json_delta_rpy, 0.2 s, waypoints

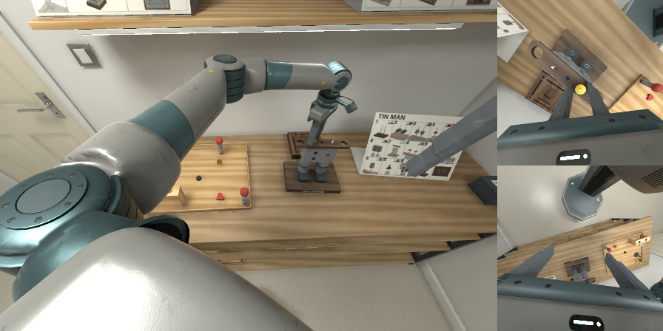R 410 -108 1360, -4 19 -98, -26 95 20, 128. L 740 177 1032, 0 0 -100, -99 11 0, 36. Base. Head 36 51. Camera 119 45 1582, 50 37 -78, 59 -81 0

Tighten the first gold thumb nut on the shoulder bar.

{"right": {"position": {"x": 0.0, "y": -0.2, "z": -0.1}}, "left": {"position": {"x": -0.1, "y": -0.1, "z": -0.2}, "rotation": {"roll": 0.2, "pitch": -0.4, "yaw": 36.5}}}
